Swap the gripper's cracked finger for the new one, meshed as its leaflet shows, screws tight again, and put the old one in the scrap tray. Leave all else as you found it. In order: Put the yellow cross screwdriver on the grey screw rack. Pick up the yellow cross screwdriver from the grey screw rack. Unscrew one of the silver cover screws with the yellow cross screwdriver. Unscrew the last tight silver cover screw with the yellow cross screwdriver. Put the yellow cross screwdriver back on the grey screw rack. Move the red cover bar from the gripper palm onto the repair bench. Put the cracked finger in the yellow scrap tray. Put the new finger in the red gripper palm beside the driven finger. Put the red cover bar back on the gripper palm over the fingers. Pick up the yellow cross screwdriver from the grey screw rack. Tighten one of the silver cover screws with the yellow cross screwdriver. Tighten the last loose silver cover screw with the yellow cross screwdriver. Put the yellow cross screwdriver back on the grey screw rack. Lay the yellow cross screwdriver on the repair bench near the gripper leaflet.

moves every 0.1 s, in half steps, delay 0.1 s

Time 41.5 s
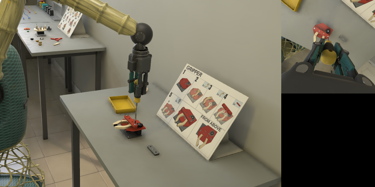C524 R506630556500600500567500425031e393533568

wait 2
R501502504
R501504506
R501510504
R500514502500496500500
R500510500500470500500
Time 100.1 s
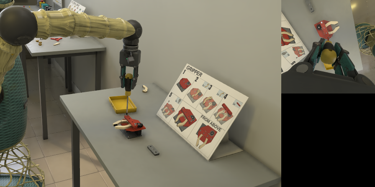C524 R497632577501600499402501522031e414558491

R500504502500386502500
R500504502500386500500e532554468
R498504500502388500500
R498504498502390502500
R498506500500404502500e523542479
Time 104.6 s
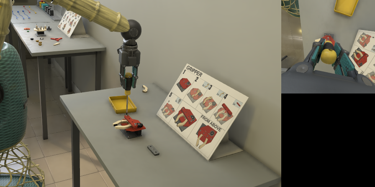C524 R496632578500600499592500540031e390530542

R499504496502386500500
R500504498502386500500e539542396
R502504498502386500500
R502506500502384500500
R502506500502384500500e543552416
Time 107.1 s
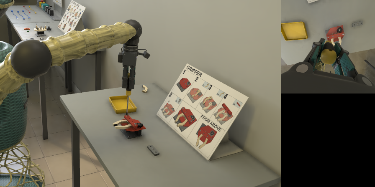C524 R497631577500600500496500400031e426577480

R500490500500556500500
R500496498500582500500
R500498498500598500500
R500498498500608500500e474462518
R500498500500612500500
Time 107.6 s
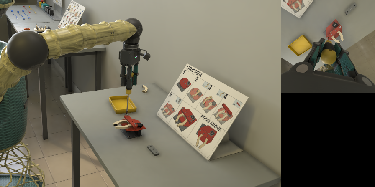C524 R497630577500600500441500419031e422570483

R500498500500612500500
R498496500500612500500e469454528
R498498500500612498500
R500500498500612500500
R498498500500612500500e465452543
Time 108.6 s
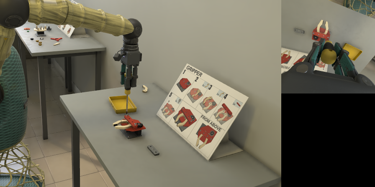C524 R496630577500600501463499593031e404544505

R498498502498612500500e462456582
R498496502498612500500
R500498502500612500500
R500498502500612500500e466470595
R500498500500612500500
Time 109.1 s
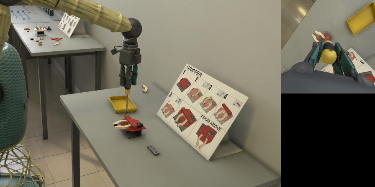C524 R496630577500600500564500577031e393533528

R500500500500610500500
R500498502500596500500e478488592
R500500502498574500500
R500508498498542500500
R500516500500512500500
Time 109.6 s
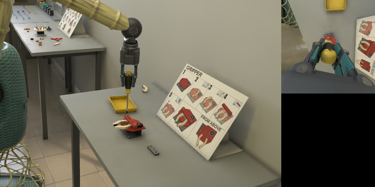C524 R496630577500600500600500494031e387529553

R500512502500476500500
R500506500500444500500e514504442
R500506500500416500500
R500506498502396500500e526516394
R500506498502388500500
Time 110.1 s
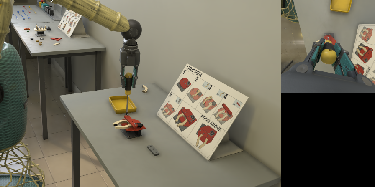C524 R496631577500600499597500525031e389530545

R500506498500386500500e534530391
R500506500500386500500
R502506498502386500500
R502506498502384500500e541546402
R502506498502384500500
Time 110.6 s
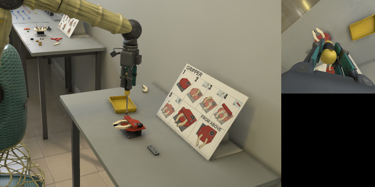C524 R496631577500600499526501597031e398537519

R502506500502386502500
R500506500502386500500e542556424
R500506502502384500500
R502506500502384502500e542560436
R502506500502386502500
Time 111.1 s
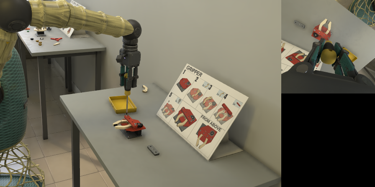C524 R496631577501600499427501569031e408550499

R500504502502386502500e538558449
R500504502502384502500
R500504502500384502500e537556461
R500504502500388502500
R500504500502390502500
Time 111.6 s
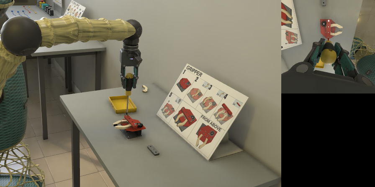C524 R497631577501600500405500469031e418564487

R498504500502390502500e528550470
R498504500500392500500
R500504500500404500500
R500506500500420500500e520538483
R500506498500448500500
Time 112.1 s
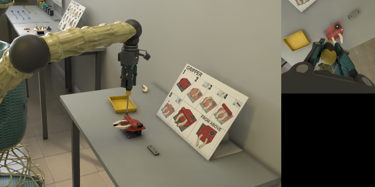C524 R497631577500600500473500404031e424575481

R500506498502478502500
hold
hold
R502498500
R502490500500504500500
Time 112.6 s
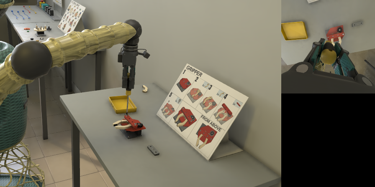C524 R496631577501600500496500400031e426578480

R502488500500528500500
R500490502500556500500
R498496500500582500500e481470513
R498498498500598500500
R500498498500606500500e476460517
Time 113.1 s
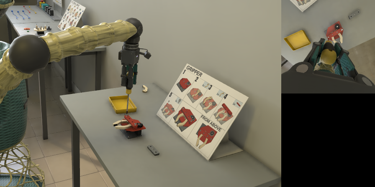C524 R497630577500600500458500409031e423573482

R500498500500608500500
R500500500500608500500
R500498500500610500500e470456530
R498496500500612500500
R498498500498612500500e467452539
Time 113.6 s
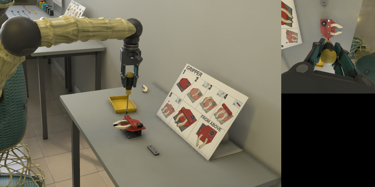C524 R497630577500600501401500489031e416562488

R498498500498612500500
R498498502500614500500e464448549
R498498502500612500500
R498498500500612500500e463450559
R498498500500612500500
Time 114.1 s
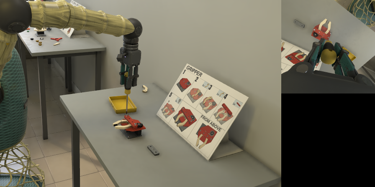C524 R496630577500600501443500582031e406548501

R498498502500612500500e461454572
R498498502500612500500
R500498502498612500500e463460586
R500498500498612500500
R500498502500612500500
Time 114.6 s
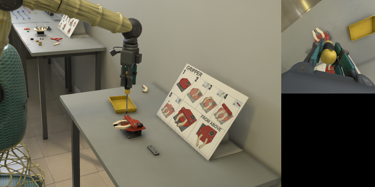C524 R496630577500600500544500590031e396536521

R498498502500612500500e467472601
R498498502500612500500
R500500502500598500500e476488592
R500500502498576500500
R500506500498544500500
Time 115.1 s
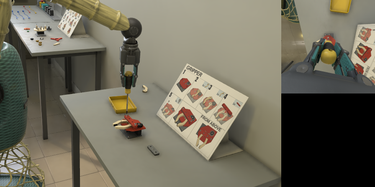C524 R496630577500600501599500516031e387529548

R500514500
R500514500500480500500
R500506500500448500500e515502444
R500504500500420500500
R500506498502398500500
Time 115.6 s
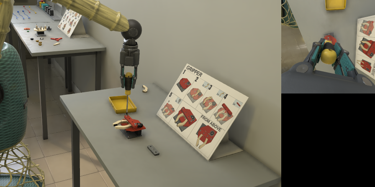C524 R496631577500600499600500506031e388529550

R500504498502388500500e531524387
R500504500500384500500
R500504498500384500500e538536394
R500506498502386500500
R500506498502386500500
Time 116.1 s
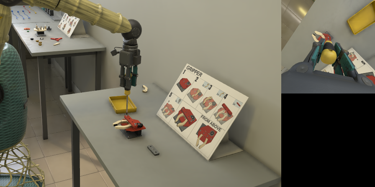C524 R496631577501600499556501583031e396535523

R502506498502386502500e543552412
R502506500500384502500
R502504500502384500500e542556424
R502504500502386500500
R502504502502386500500e540558438
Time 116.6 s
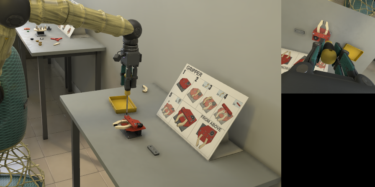C524 R496631577501600499445501584031e406547502

R502504502502386502500
R500504500502386502500e540558448
R500504500502386502500
R500504502502386502500
R500504502500386502500e534554467
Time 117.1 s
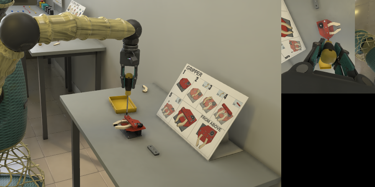C524 R497631577501600500400501493031e416561489

R500504502500388500500
R500504500500390502500e529550472
R498504498502392502500
R498504498500402502500
R498504500500418500500e520536483
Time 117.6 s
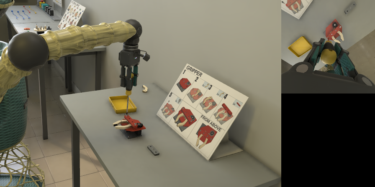C524 R497631577501600500456500410031e423574482

R500504500500446500500
R500504500500476502500
hold
hold
R500504500
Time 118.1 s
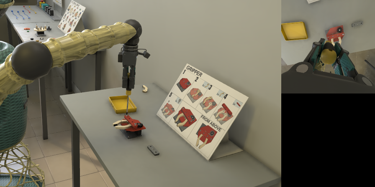C524 R497631577501600500496500400031e426578479

R502496500
R502490500500504502500
R502488500500526500500
R500492502500556500500
R500496500500582500500e481470513
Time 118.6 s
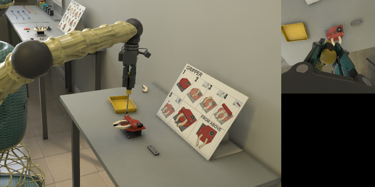C524 R497630577500600501492500400031e425577480

R500498500500598500500
R500498498500606500500e474460518
R498498498500608500500
R498500500498608500500e473456524
R498498500500610500500
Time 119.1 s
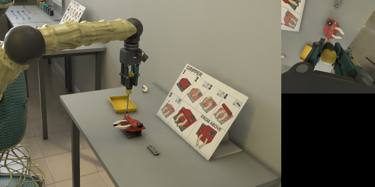C524 R497630577500600501414500449031e419567485

R498498500500612500500e468452532
R498498498500614500500
R498498500500614500500e465450543
R498498502500612500500
R498498502500612500500e463450555
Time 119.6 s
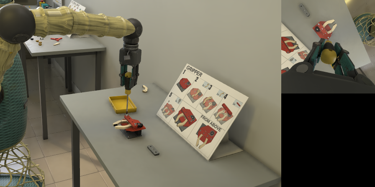C524 R497630577500600501414500551031e410554494

R496498503498612500500
R496498501498612500500e462452566
R498498502500612500500
R500498502500612500500
R500498502500612500500e463458586
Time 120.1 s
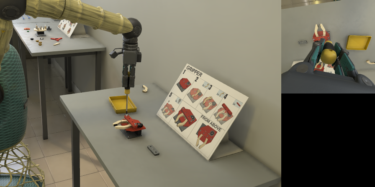C524 R496630577500600500503500600031e400540511

R498498502500612500500
R500498502500612500500e466468595
R500498502500612500500
R501498504498610500500e471480603
R500498502498596500500
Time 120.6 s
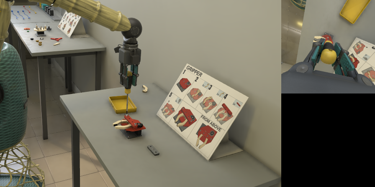C524 R496630577500600501589500545031e390531537

R502500500500576500500
R500508500500546500500
R498514500
R500512502500480500500
R500506502500448500500e515504446
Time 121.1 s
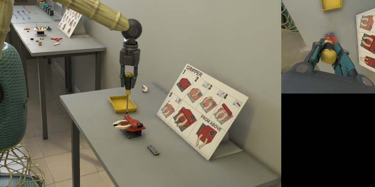C524 R496631577500600500599500488031e387529554

R500506498500418500500
R500506498500398500500
R500506498500388500500e532524389
R500506498500386500500
R499506496502384500500
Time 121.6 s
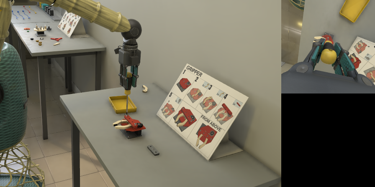C524 R496631578500600499586500551031e392532533

R499506496502384500500e539542398
R502506498500386500500
R502506498502386502500e543552412
R502506500502384502500
R502506500502384500500e542556424
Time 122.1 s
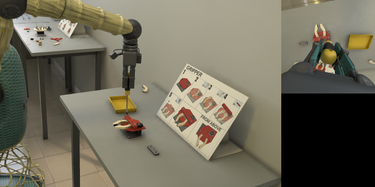C524 R496631577501600499486501599031e402542509

R502506500502386500500
R502506500502386502500e540558436
R502506502502384502500
R502506502502384502500e538558449
R500506502502386502500
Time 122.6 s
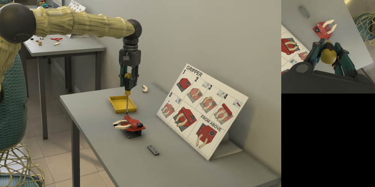C524 R497631577501600499406501534031e412556493

R500506502502386502500e535556459
R500506502502386502500
R500506500500388502500e530552470
R500506500500390500500
R500506498502392500500
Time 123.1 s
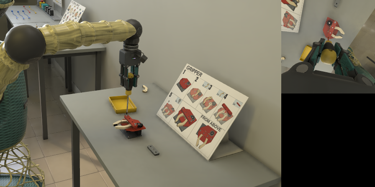C524 R497631577500600500424500435031e421569484

R500506498502402500500e525544477
R500506500500418500500
R500506500500446502500
R500506500500476502500
hold
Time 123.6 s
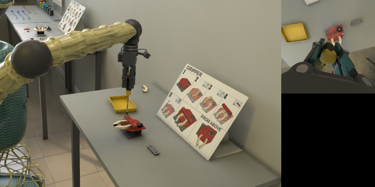C524 R497631577500600500493500400031e426578480

hold
R500498500
R502492500500504500500
R502488500500526500500
R500490500500552500500e489484506
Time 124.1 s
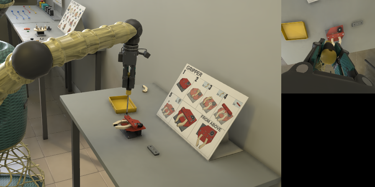C524 R497631577500600500495500400031e426578480

R498494500500576500500e483476510
R500498500500594500500
R500498500500602500500e476460517
R498498500500604500500
R500498500500604500500e475458522
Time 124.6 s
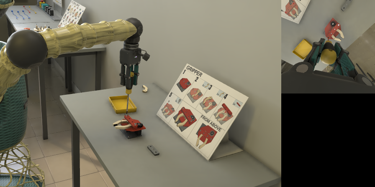C524 R497629577500600501429500430031e421570483

R500498500500600500500
R500498500500586500500
R498500500498566500500e480474519
R498508500498536500500
R500516500500508500500
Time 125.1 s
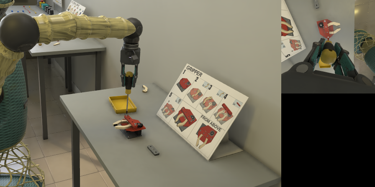C524 R497629577500600501400500507031e415560489

R500510500500472500500
R500504500500442500500
R500506502500416500500e527540474
R500506502500396500500
R500504502500388500500e531550472
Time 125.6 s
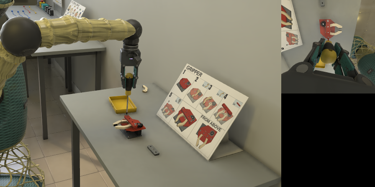C524 R497631577501600500404501474031e418564487

R500504502500388500500
R500504500500390502500
R498504500500390502500e527548476
R498504500500390500500
R500504500500390500500
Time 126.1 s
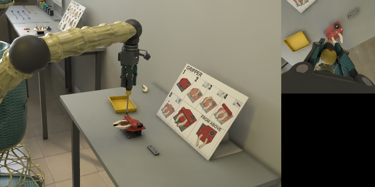C524 R496631577500600500473500404031e425576481

R500504500500400502500e522538487
R500504500500416502500
R500504500500442502500
R498504500500472500500
hold
